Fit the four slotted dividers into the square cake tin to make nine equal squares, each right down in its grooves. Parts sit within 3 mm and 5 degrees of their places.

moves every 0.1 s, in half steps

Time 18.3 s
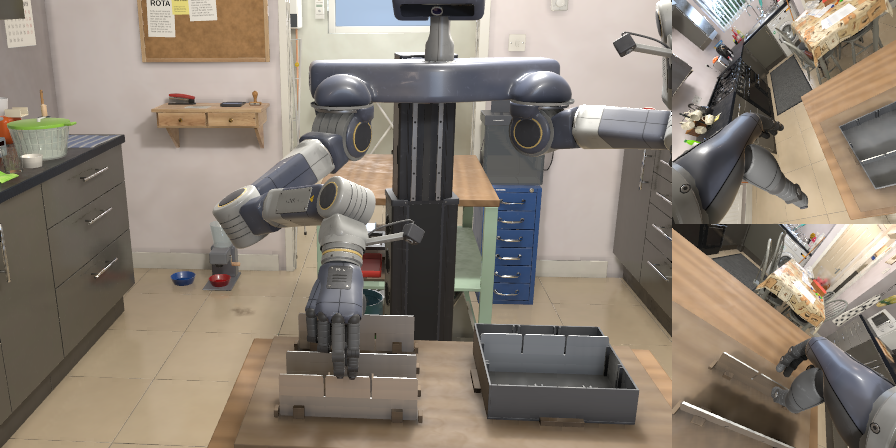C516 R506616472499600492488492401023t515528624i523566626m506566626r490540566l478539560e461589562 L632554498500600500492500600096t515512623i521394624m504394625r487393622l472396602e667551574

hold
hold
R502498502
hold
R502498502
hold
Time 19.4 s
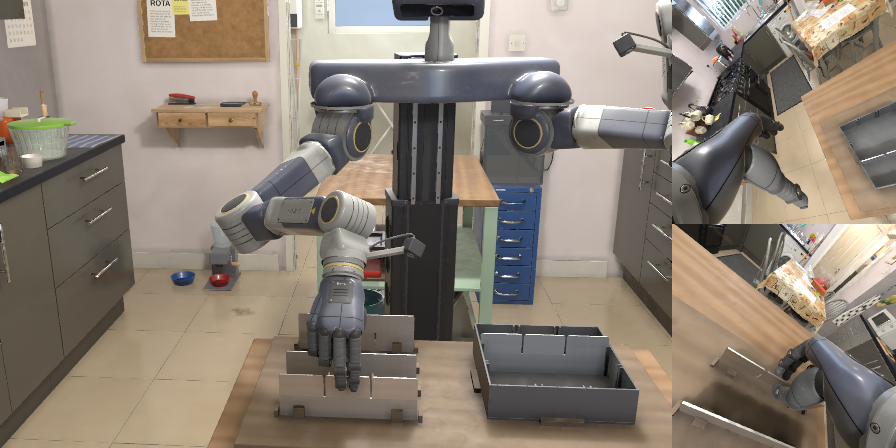C516 R507622472499600491488491401011t515533625i523559626m507559626r490540566l478539560e462591563 L632554498500600500492500600096t515512623i521394624m504394625r487393622l472396602e667551574

R500518502t500505500i500494500m500494500
R500510502t500505500i500494500m500494500
R500504502t500505500i500494500m500494500
R498502502t500505500
Rt500503499i500497499m500498499
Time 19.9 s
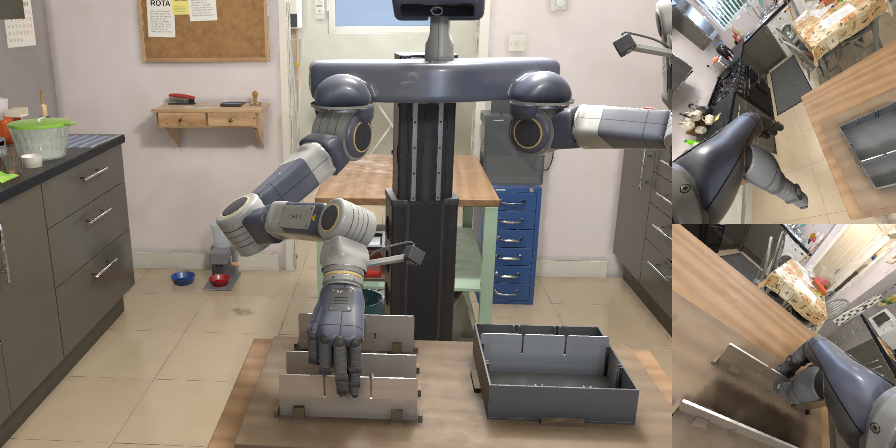C516 R507625472499600491488491401000t515538625i524552626m507552627r490540566l478539560e462593563 L632554498500600500492500600096t515512623i521394624m504394625r487393622l472396602e667551574

Rt501507497i499496498m499496497r500500499l500500499
Rt501512495i499495497m499494496r500500497l501500497
hold
Rt501512496i498495498r500500497l501501497
R501494504r500500497l501501497e497492496
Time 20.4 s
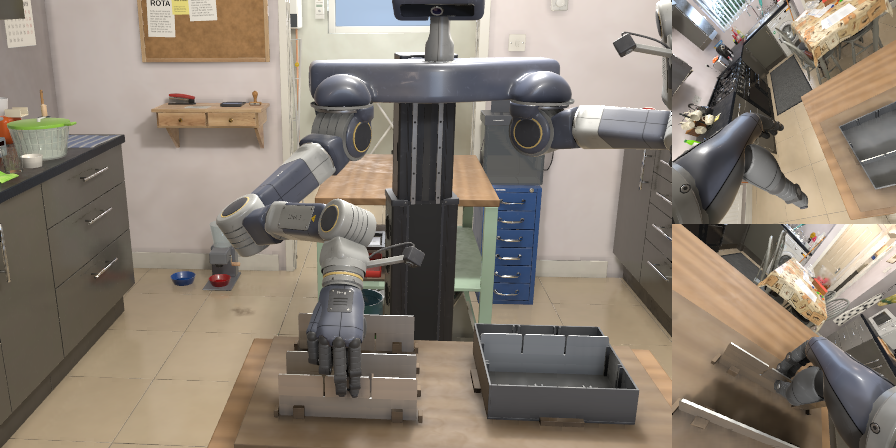C516 R506625472499600491488491401000t515539624i524552625m506552625r490540562l479540556e462593564 L632554498500600500492500600096t515512623i521394624m504394625r487393622l472396602e667551574

R501488504
R500472502i499494498r500500497l500500498
R500456502
R500436502r500501497l500500498
R507422503e501458480
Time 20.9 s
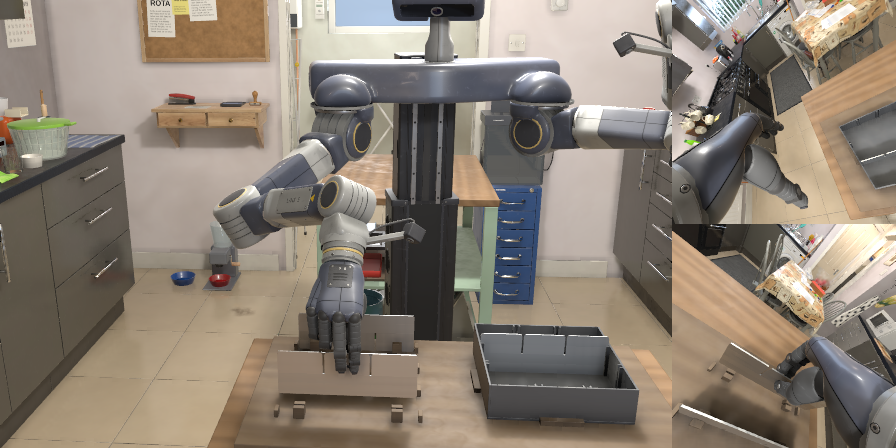C516 R507614472499600491488491401000t515539624i524551626m506552625r491540558l479540553e461589561 L632554498500600500493500600096t515512623i521394624m504394625r487393622l472396602e667551574

R530424509e509454472
R557438512r499501499l500501499
R582464516500500502500
R598486517
R605498518500500502500r500502499l500501499e558486462
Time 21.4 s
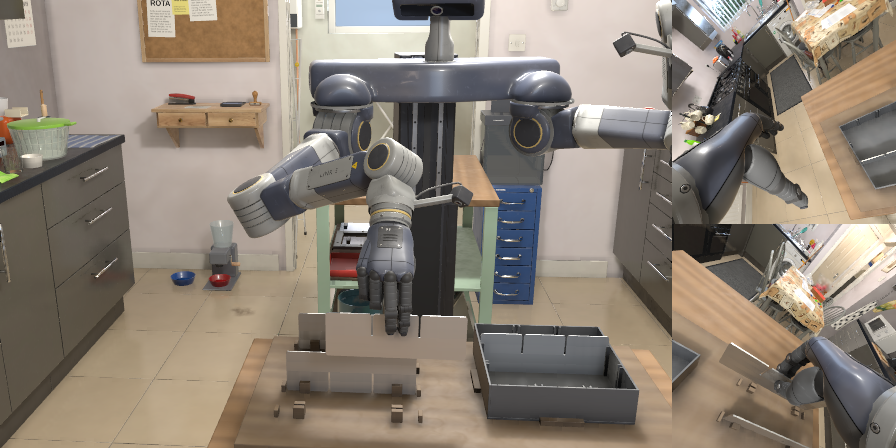C516 R527603475498600491488491401000t515539624i524551626m506552625r490542557l478541552e469581552 L632554498500600500492500600096t515512623i521394624m504394625r487393622l472396602e667551574

R603500521500500502500e565484462
R603498521500498502500e569488466
R603498521500498502500e577484466
R603498519500500502500
R603498519
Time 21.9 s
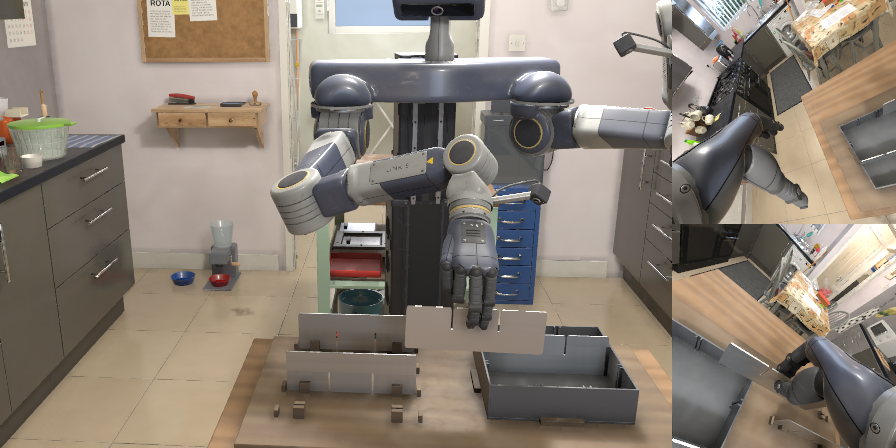C516 R555603480496600492489492401000t515539624i524551626m506552625r490543556l478542551e489576543 L633554498500600500492500600096t515512623i521394624m504394625r487393622l472396602e667551574

R603498521500500502500
R601498521498500502500e591480486
R593502519e584482494
R580504517e575488499
R555514513500500500500
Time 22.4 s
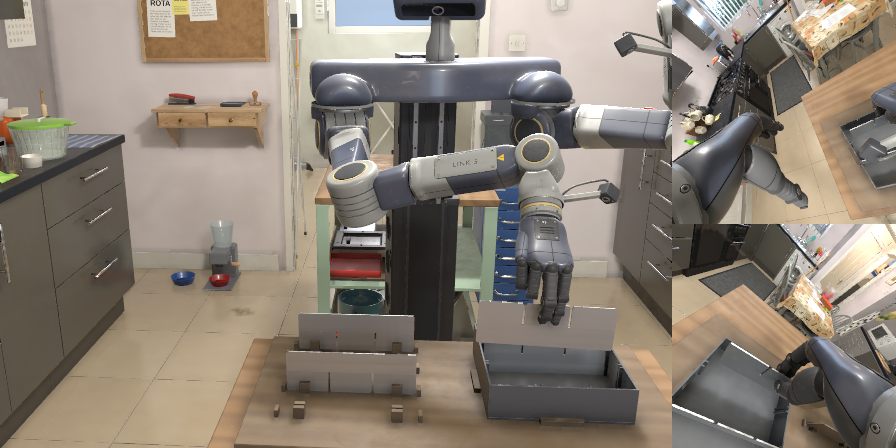C516 R581604485494599492489491401000t515539624i524551626m506552625r490543556l478542551e512573541 L633554498500600500492500600096t515512623i521394624m504394625r487393622l472396602e667551574

R530520507
R509516505
R500510502
hold
hold
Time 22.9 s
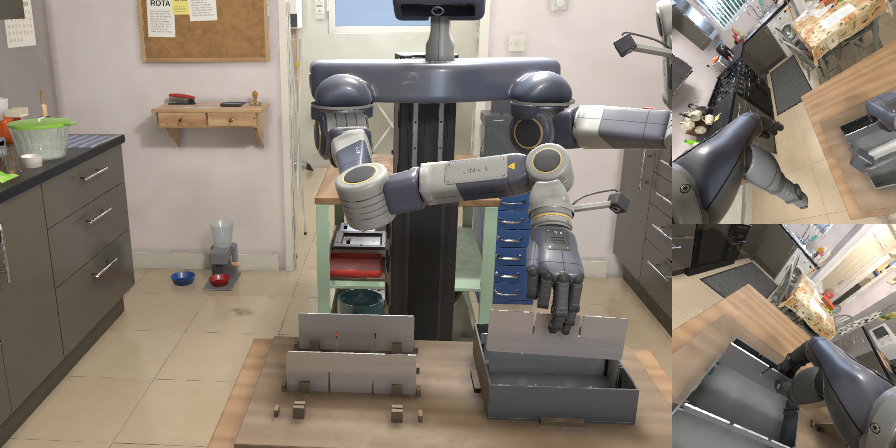C516 R583608485494599492489491401000t515539624i524551626m506552625r490543556l478542551e516574541 L633554498500600500492500600096t515512623i521394624m504394625r487393622l472396602e667551574

hold
hold
R496498503
R494498503
hold
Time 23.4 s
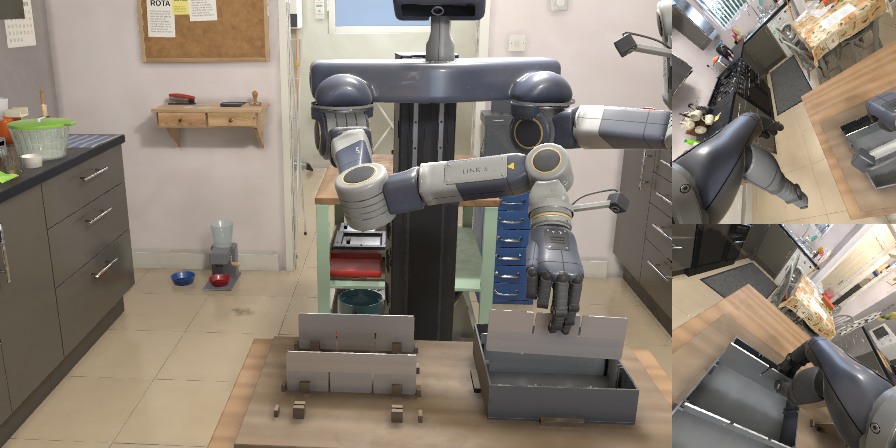C516 R583608485494599492489491401000t515539624i524551626m506552625r490543556l478542551e515574541 L633554498500600500492500600096t515512623i521394624m504394625r487393622l472396602e667551574

hold
hold
Rt502512496m499494497
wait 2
R496500503
R498502500498498500500
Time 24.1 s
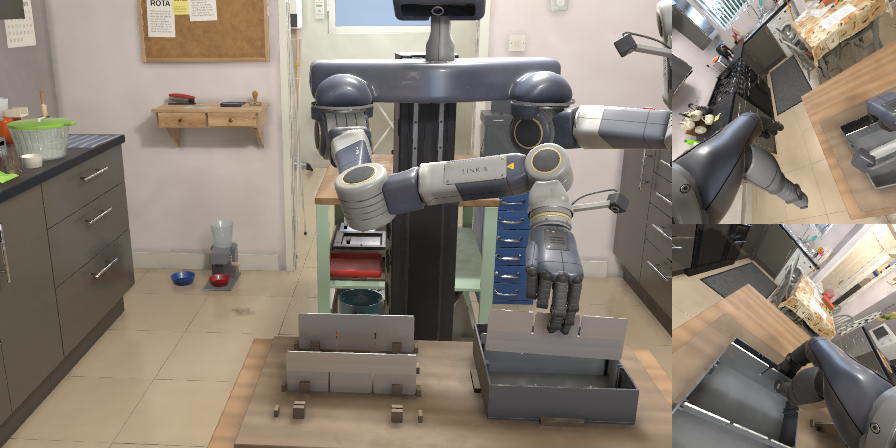C516 R583608485494599492489491401000t515539624i524551626m506552625r490543556l478542551e515574541 L633554498500600500492500600096t515512623i521394624m504394625r487393622l472396602e667551574

R498508500
R496510503
R496512503
R498512502
R503508504
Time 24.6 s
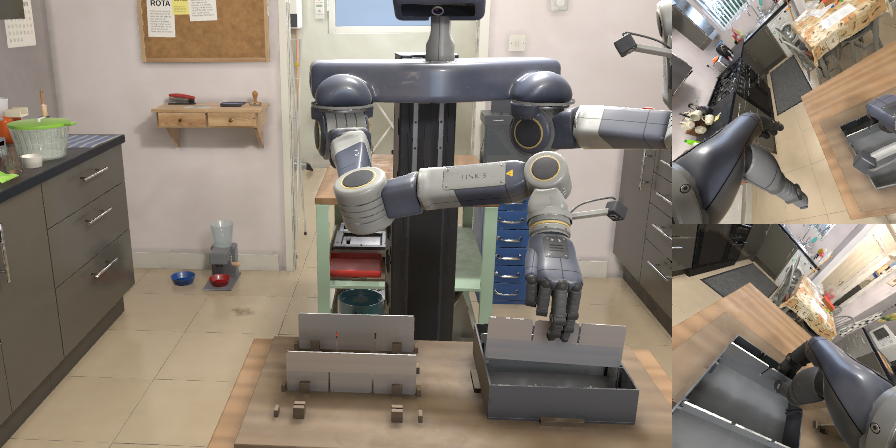C516 R583611485494599491490490401000t515539624i524551626m506552625r490543556l478542551e515576542 L633554498500600500492500600096t515512623i521394624m504394625r487393622l472396602e667551574

R505502503
R502502502500500498500
R496506503499500494500
R494508503499500492500
R494510503501500494500
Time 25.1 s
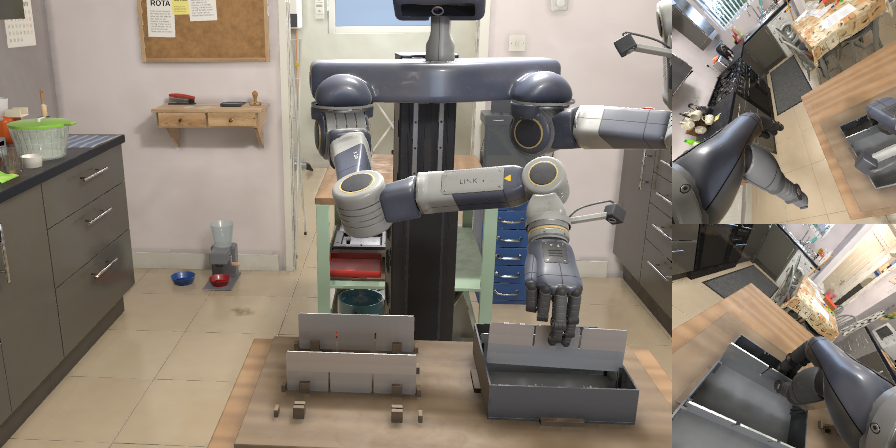C516 R584613485497600490489490401000t515539624i524551626m506552625r490543556l478542551e514578542 L633554498500600500492500600096t515512623i521394624m504394625r487393622l472396602e667551574

R494512503
R494512503500500498500
R496506501
R496502503
hold
